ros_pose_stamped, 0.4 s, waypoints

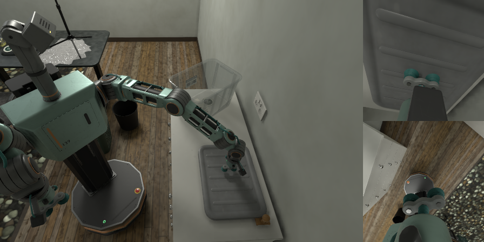R 449 -199 1250, 0 0 -100, 0 -100 0, 40. L 694 438 893, 0 0 -100, 71 71 0, 40. Camera 841 -117 1853, -43 50 -76, 74 67 2
right_pose: {position: {x: 0.4495, y: -0.1992, z: 1.2501}, orientation: {x: 1.000, y: 0.000, z: 0.000, w: 0.000}}
right_gripper: {position: 0.0400}
left_pose: {position: {x: 0.6940, y: 0.4378, z: 0.8931}, orientation: {x: -0.383, y: -0.924, z: -0.002, w: 0.001}}
left_gripper: {position: 0.0400}

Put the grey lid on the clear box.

right_pose: {position: {x: 0.4495, y: -0.1994, z: 1.2501}, orientation: {x: 1.000, y: 0.000, z: 0.000, w: 0.000}}
left_pose: {position: {x: 0.6939, y: 0.4380, z: 0.8664}, orientation: {x: -0.383, y: -0.924, z: -0.002, w: 0.000}}
left_gripper: {position: 0.0000}
